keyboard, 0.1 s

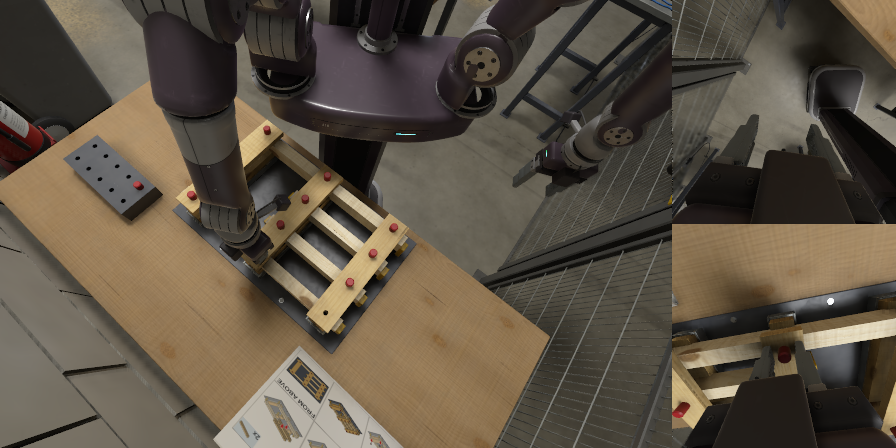R -130 653 181, 0 100 0, -77 0 64, 31. L 511 613 342, 0 100 0, -96 0 27, 69. Base. Camera 768, 7 93 35, 100 -7 0

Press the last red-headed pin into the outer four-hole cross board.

R> r6
